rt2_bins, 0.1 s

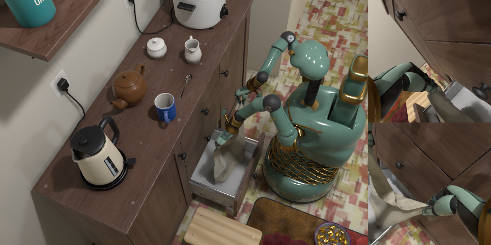R 365 -11 498, -9 16 -98, 98 17 -6, 0, tips 12 34 106, 17 41 105, 2 39 106. L 385 254 488, 26 3 -97, -17 -98 -8, 0, tips 12 -36 106, 19 -39 104, 3 -42 107. Camera 16 1059 2068, 30 -46 -84, -90 -42 -10

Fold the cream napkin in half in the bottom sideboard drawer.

0 128 128 128 128 128 128 255 128 128 128 128 128 128 128 128 128 128 128 128 128 128 128 255 128 128 128 128 128 128 128 128 128
